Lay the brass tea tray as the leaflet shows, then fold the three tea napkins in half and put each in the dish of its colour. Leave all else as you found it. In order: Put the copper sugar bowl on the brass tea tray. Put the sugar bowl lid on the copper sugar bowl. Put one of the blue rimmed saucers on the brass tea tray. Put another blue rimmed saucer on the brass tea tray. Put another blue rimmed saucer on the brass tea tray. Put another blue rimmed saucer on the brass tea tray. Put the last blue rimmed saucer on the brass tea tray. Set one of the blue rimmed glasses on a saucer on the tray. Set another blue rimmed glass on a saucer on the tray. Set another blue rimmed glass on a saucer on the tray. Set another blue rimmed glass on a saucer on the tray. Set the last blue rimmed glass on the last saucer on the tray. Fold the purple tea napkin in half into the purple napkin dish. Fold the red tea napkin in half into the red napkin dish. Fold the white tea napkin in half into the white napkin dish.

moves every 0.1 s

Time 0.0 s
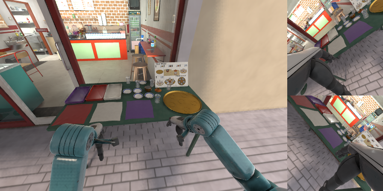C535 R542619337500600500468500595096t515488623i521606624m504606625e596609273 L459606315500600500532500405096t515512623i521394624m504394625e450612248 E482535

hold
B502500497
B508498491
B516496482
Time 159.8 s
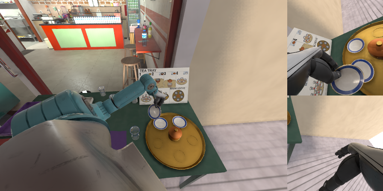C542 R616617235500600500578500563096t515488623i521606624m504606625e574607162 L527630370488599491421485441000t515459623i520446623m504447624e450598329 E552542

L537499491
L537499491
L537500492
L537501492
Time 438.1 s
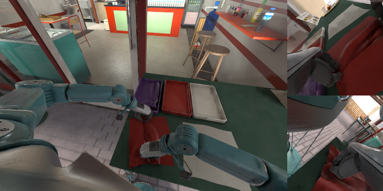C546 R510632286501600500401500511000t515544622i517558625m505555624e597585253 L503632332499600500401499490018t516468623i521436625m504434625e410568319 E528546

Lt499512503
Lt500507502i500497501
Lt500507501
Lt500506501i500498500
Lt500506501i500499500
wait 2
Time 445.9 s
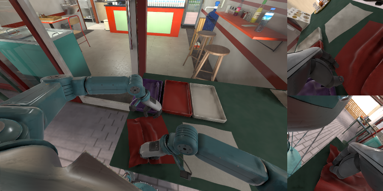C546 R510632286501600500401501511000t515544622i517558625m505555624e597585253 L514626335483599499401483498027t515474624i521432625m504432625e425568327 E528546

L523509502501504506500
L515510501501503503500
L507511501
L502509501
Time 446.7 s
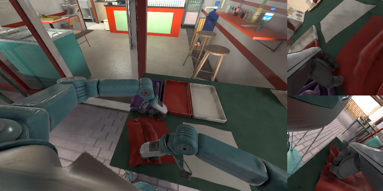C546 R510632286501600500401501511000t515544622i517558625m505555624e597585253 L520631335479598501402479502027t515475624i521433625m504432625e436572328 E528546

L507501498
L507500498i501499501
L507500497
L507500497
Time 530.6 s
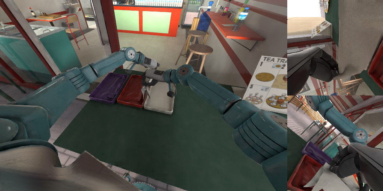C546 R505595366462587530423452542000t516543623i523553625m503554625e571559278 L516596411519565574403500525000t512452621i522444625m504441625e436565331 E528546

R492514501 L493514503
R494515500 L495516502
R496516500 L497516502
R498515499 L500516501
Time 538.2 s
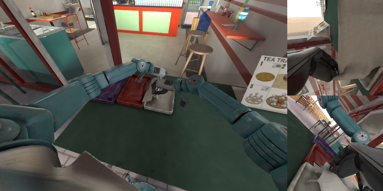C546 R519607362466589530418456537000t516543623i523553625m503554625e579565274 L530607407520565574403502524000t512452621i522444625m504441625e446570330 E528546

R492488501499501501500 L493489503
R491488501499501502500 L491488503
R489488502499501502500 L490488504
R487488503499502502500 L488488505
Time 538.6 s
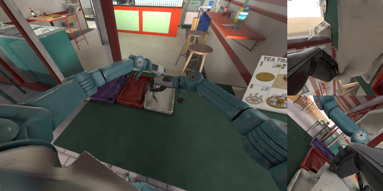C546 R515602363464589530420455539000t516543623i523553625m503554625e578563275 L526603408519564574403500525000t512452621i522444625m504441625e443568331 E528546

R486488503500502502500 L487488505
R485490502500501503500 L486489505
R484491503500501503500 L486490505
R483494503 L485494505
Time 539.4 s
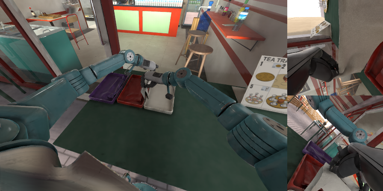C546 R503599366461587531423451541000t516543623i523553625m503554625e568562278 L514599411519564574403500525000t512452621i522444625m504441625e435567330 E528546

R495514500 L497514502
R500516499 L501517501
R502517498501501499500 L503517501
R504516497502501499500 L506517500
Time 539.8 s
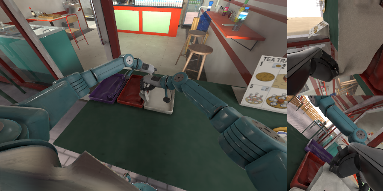C546 R502605366462587531423452541000t516543623i523553625m503554625e565565277 L513605411519565574403500525000t512452621i522444625m504441625e436570329 E528546

R508515496502501499500 L509515499
R511513496502501499500 L512513498e509502501
R513512496501500498500e512503497 L514511497e510501501
R513510495500499498500 L515509497
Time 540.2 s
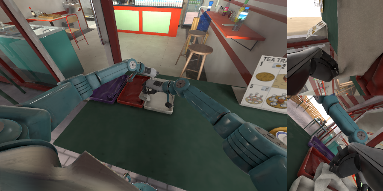C546 R506610365464587534423452541000t516543623i523553625m503554625e569568276 L518611410519565574403500525000t512452621i522444625m504441626e439571329 E528546

R514508495500499498500 L516508497
R514508495500499498500 L516508497
R515508495501499497500 L515507497
R513507495501498497500 L514507497
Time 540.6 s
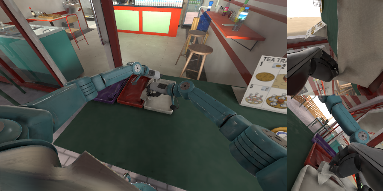C546 R513614363467588534420454540000t516543623i523553625m503554625e573569274 L524614408519564574403500525000t512452621i522444625m504441626e443573329 E528546

R512507496501498498500 L513507498500500499500
R509505496501499498500 L511505498
R508504497501499498500 L509503499500500499500
R505502498
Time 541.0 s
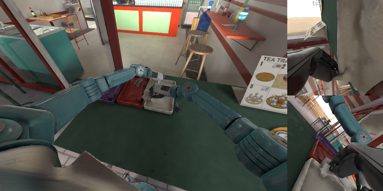C546 R517616362469588535418456537000t516544623i523553625m503554625e576570273 L528616407520565574403501525000t512452621i522444625m504441625e447574329 E528546

hold
hold
hold
R503501498 L504502500
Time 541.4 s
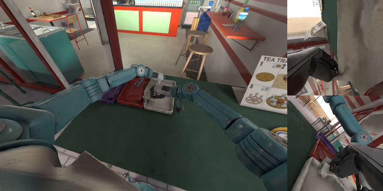C546 R518616362469588535418456537000t516544623i523553625m503554625e576570273 L529616407520565574403502525000t512452621i522444625m504441625e447574329 E528546

R506502497500499499500 L508503499
R510503496501498497500 L511503498500500499500
R512504495501498497500 L513503498
R513504495501498496500 L514504497
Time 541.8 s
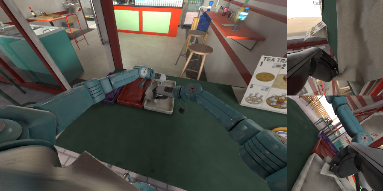C546 R522617361471589536416459535000t516544622i523553625m503554625e579571272 L533618406520565574403502525000t512452621i522444625m504441626e450575329 E528546

R514505495501498496500 L515504497500500499500
R515505495501498496500 L516504497
R515505495501499496500 L516504497
R515505495501499496500 L516504496501500499500
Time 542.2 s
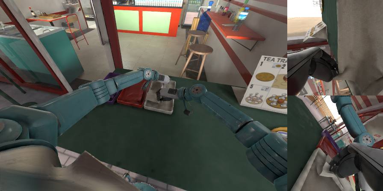C546 R528619360476590537413463532000t516544622i523553625m503554625e583571271 L539620405521565574403503525000t512452621i522444625m504441625e455575328 E528546

R515505494502499496500 L516505497
R515505494502499496500 L516505497
R514505495502499495500e512497496 L516504497500500499500
R513505495501499495500e511496497 L515504497501500499500
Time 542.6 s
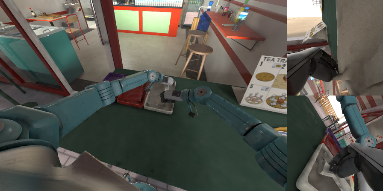C546 R534621358481590540410468530000t516544622i523553625m503554625e588571269 L545622403521564574403504525000t512452621i522444625m504441625e461576327 E528546

R511504495501499496500e510497496 L513504498501500499500
R510504496501499497500 L511504498501500499500
R507502497501499498500 L509502499
R504502497
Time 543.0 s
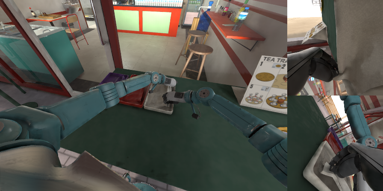C546 R538622357483590541409470528000t515544622i523553625m503554625e590570268 L549623402522563574403505525000t512452621i522444625m504441626e465577326 E528546

L502500500
hold
hold
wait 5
R500496499499500499500 L501496501
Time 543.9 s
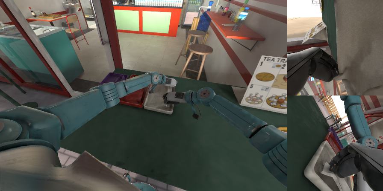C546 R538623357484590541409471528000t515544622i523553625m503554625e591570267 L550623402522563574403505525000t512452621i522444625m504441626e466577326 E528546

R500492499498500498500 L501492501
R500489499498499498500 L501488501
R501488499497499498500 L501487500
R501484499496498497500 L502484500500500501500
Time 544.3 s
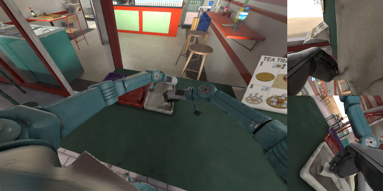C546 R539618357486592537408474528000t515544622i523553625m503554625e591567269 L550619402522563574403505525000t512452621i522444625m504441626e464575327 E528546

R502481499495498497500 L502482500
R503479499495498497500 L503480500499500501500
R503479499494498497500 L504479500499500501500
R504477499494497496500 L505478500499500501500
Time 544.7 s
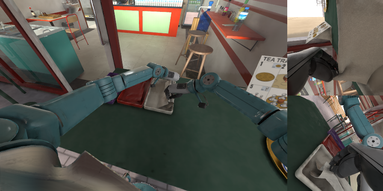C546 R540610356489595530406481527000t515544622i523553625m503554625e591560271 L551610401521565573403503525000t512452621i522444625m504441626e463572329 E528546

R504476499494497496500e496477508 L506477499499500501500
R506477498494498497500t504526487e496478507 L507477499498500501500e505485505
R507478498494498497500 L509478499e507484504
R508480498495498497500 L510481499499500501500e509486503
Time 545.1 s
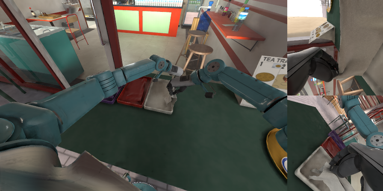C546 R543601356493597522404487525000t515544622i523553625m503554625e589552274 L554602401520567572403502524000t512452621i522444625m504441626e465567331 E528546

R509483497495499497500 L510484498
R512487497496500497500 L512486498500500501500
R514488496496500497500 L515488497
R515490495497500497500 L517490496500500501500
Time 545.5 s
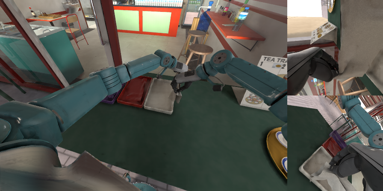C546 R548596355497598517403492525000t515544622i523553625m503555625e588547275 L559596399519567572403501524000t512452621i522444625m504441626e469563331 E528546

R516492495498500498500 L517492496
R516494495498500498500 L516493497
R514495496498500498500 L514496497501500501500
R511496497 L512497498
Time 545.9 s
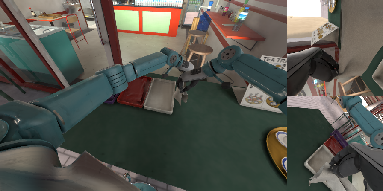C546 R554593353499599515403496525000t515544622i523553625m503555625e591545274 L565594398518567572403500524000t512452621i522444625m504441625e475560330 E528546

R509498497499500499500 L510498499
R506499497
L502500500
Rm501488494
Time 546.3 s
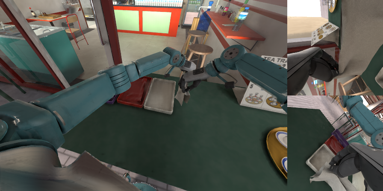C546 R556593352500599515403496525000t515544622i523553625m503555625e592545273 L567593397518567572403500524000t512452621i522444625m504441626e478559329 E528546

hold
hold
hold
hold
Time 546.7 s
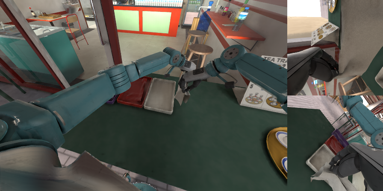C546 R556593352500599514403496525000t515544623i523553625m502554625e592545273 L567593397518567572403500524000t512452621i522444625m504441626e478559329 E528546

hold
hold
hold
hold
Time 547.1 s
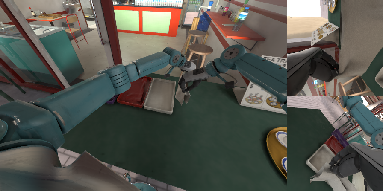C546 R556593352500599514403496525000t515544623i523553625m502554625e592545273 L567593397518567572403500524000t512452621i522444625m504441626e478559329 E528546

hold
hold
hold
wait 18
R502502498 L501504500
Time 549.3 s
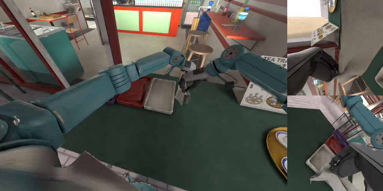C546 R556593352500599514403496525000t515544623i523553625m502554625e592545273 L567593397518567572403500524000t512452621i522444625m504441626e478559329 E528546

R504506497 L501508499
R506509496501500500500 L501512498501500500500
R506511495 L501514498
R505513495501500499500 L501516499502500499500
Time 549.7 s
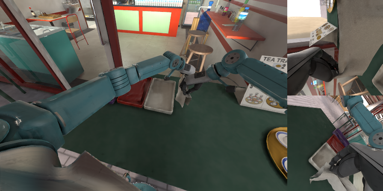C546 R558597351500599516403496525000t515544623i523553625m502554626e594547272 L568598396518566572403500524000t512452621i522444625m504441626e478561328 E528546

R504514497501500499500 L501517500
R503515498 L500519500
R503515498501500500500 L500519501502500500500
R502514498e503504498 L499518500
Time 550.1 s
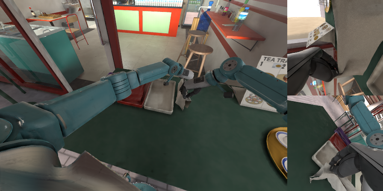C546 R559603351501598517403496525000t515544623i523553625m502554626e596550271 L568605396518565574403500524000t512452621i522444625m504441626e479565327 E528546

R499512499502500499500 L498516501
R493511501 L495514502500500499500
R488511502502500500500 L492512503500500498500
R485510503502500500500 L490510504
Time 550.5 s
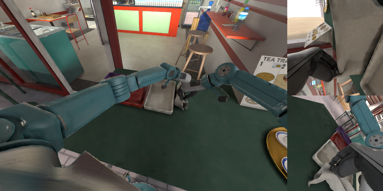C546 R556608351501598520403496525000t515544623i523553625m502554626e595552271 L566610397519564574403501524000t512452621i522444625m504441626e477568326 E528546

R484509503502500499500 L489509504500500499500
R484508503503500499500 L489509504499500499500
R484507503 L488508505
R484506503502500499500 L488507505499499500500
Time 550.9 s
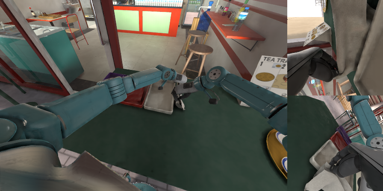C546 R550611353502597523403496525000t515544623i523553625m502554626e592554272 L561614398520565573403502524000t512452621i522444625m504441626e474570327 E528546

R484506503502500499500 L488506504498499500500
R483507502503500499500 L488506504498499499500
R483507502503500500500 L488506504498499499500
R484507502503500500500 L488507504498499499500
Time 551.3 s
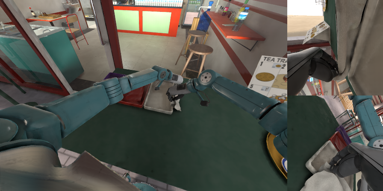C546 R543614355503596527403496525000t515545622i523553625m502554626e590556273 L556616399519567572403504523000t512452621i522444625m504441626e470572327 E528546

R484507503503500499500 L488507504498499499500
R484507503503500499500 L487506505498498498500
R483507503502500499500e492500504 L487505505497498498500
R484508503503500499500e492500504 L487505504497499498500
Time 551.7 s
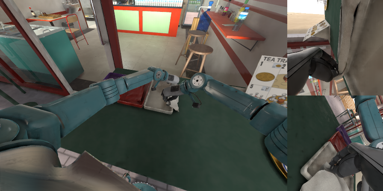C546 R537616356504595530403497524000t515545622i523553625m502554626e586557274 L551618401519569569402507520000t512452621i522444625m504441626e466573327 E528546

R485507503 L487506504498499498500
R484507502502500500500 L488506504498499498500
R484508502503500500500 L488506504497499498500
R484508503 L487506505497499498500
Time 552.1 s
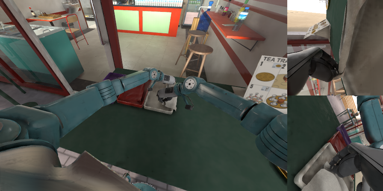C546 R531620358505594534403496524000t515545622i523553625m502554626e582558275 L546621402520571567402510519000t512452621i522444625m504441626e463575327 E528546

R484508503502500500500e488510501 L487506504497499499500
R484508503502500500500 L487506504497499499500
R485507503502500500500 L488506504497499499500
R486507503502500500500 L489506504497499499500
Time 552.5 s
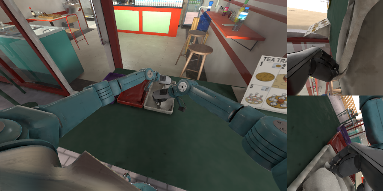C546 R525623359505593536403496524000t515545622i523553625m502554626e577562276 L540624403520574564402512517000t512452621i522444625m504441625e460576327 E528546

R487506503502500500500 L491505504497499499500
R490505502 L493504503497499499500
R492503501501500500500 L495504502498500499500
L497502501499500499500
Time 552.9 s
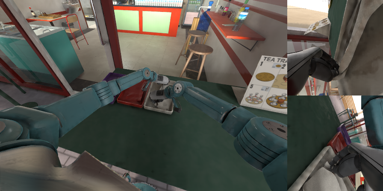C546 R521625360505593537403495524000t515545622i523553625m502554626e573563277 L537625404521576562402514516000t512452621i522444625m504441625e459577327 E528546

hold
R499500500
hold
hold
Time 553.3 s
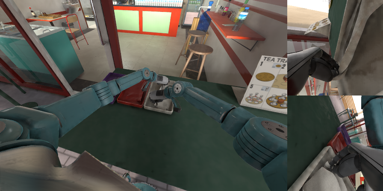C546 R521625360505593537403495524000t515545622i523553625m502554626e572563277 L537625404521576562402514516000t512452621i522444625m504441625e459577327 E528546

R498500500 L498501502
R496501501 L494501504500499500500
R494502503501500500500 L491502505
R493503503 L490502506
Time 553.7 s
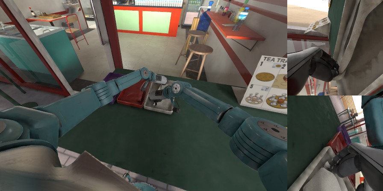C546 R520625361505592538403495524000t515545622i523553625m502554626e571564277 L534626405520576562402514515000t512452621i522444625m504441625e458577327 E528546

R493503503501501500500 L490503506500499500500
R493504504501501500500 L490503506
R493504504502500500500 L490503506
R493504503 L491503506
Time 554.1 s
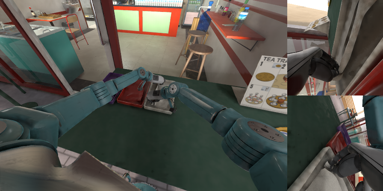C546 R517627363505592540403494524000t515545622i523553625m502554626e566565277 L530627408519576562402513514000t512452621i522444625m504441625e457577327 E528546

R495503503501500499500 L493503505
R496502502 L494503504
R497501501
hold
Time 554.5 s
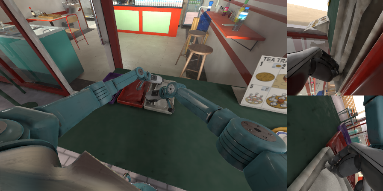C546 R516628364505591540403495524000t515545622i523553625m502554626e563565277 L528628409519576562402513514000t512452621i522444625m504441625e457577327 E528546

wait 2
Rt504523488i497482491m502490494 Lt506481490i498518492m501510495
Rt502510496i497491496m502496497 L500500501t504493497i499509496m501506497
Rt501495501i499502499m502503499 Lt503508502i500500499m500501499
Rt502489502i502506500m502505499 Lt503513503i500496500m500499499
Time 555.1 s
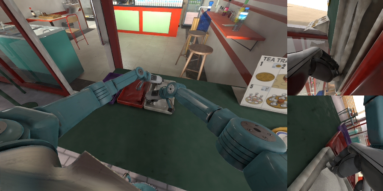C546 R516628364505591540403495525000t513544622i520555625m503556626e563565277 L527628409519576562402513514000t512454621i522444625m504441626e457577327 E528546

Rt503488502i501506500 Lt504515504m500499500
Rt502490502 Lt502511502i500496501
Rt500497500i500502500 Lt500504501
hold
